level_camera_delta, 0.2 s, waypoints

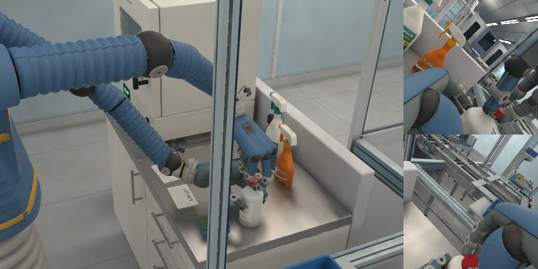R 189 968 1349, 0 100 0, 65 0 -76, 20, tips 19 49 197, 42 93 198, 11 97 200, -18 69 90. L 187 1050 1355, 57 21 -79, -81 0 -58, 63, tips 26 -27 198, 37 -116 200, 7 -116 199, -21 -115 193. Camera 1143, 1 51 86, 100 -2 0

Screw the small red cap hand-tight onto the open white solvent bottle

R500500501500518500486t517528492i498491497m499483493r500500500 L502500499500498500486t502469494i500517496m500509498r499505500
